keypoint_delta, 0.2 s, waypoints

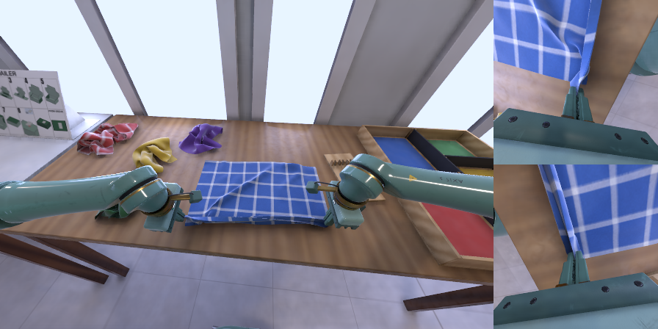R 243 465 231, 0 100 4, 8 -4 100, 2. L -199 459 238, 2 97 23, -8 23 -97, 2. Base. Head 5 45. Camera 494, 0 71 71, 100 0 0

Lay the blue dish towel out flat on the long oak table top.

R500512492500499498499501489 L498513491500501491501500500 E500500
